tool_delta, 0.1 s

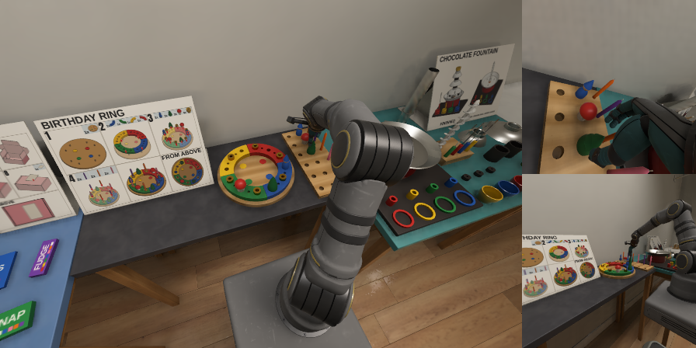R 196 531 602, 0 100 0, 49 0 87, 46, tips 13 10 104, 17 69 105, 4 69 106. Base. Camera 617, 0 78 63, 100 0 0

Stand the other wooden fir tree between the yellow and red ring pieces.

R499501535500500500499t500500500i500500500m500500500 B500500500
